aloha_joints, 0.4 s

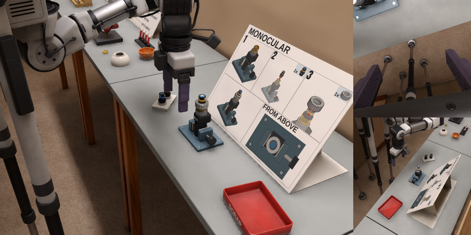R joints 4 104 70 119 68 100 74, 400 -357 200, 0 0 -100, -36 -93 0, 90. Torso joints 622. Base. Camera -81 -909 613, 56 63 -54, 75 -66 1
[0.062, 1.808, 1.230, 2.071, 1.191, 1.744, 1.297, 0.82, 0.622, 0.000, 0.000, 0.000]

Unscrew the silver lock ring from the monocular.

[-0.074, 1.814, 1.250, 2.047, 1.204, 1.737, 1.575, 0.82, 0.622, 0.000, 0.000, 0.000]
